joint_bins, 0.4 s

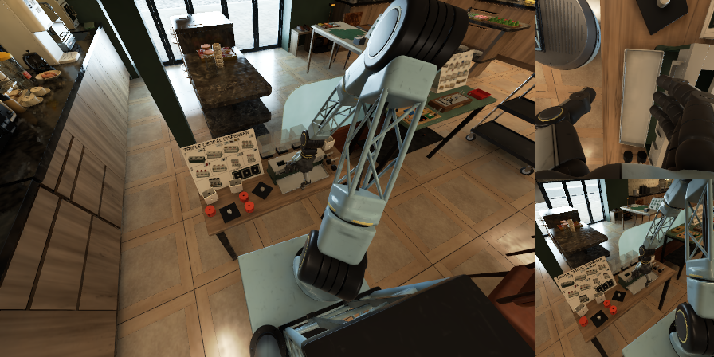R joints 39 35 21 127 -16 22 -15, 536 -156 135, 2 10 -99, 99 13 3, 100, tips 0 -62 176, 30 60 178, 0 60 178, -30 60 178. Torso joints 554. Base. Camera 10 181 937, 57 -18 -80, -30 -96 0

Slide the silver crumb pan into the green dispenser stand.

138 135 135 126 103 131 87 168 128 128 128 128 128 128 128 128 128 128 128 128 128 128 128 128
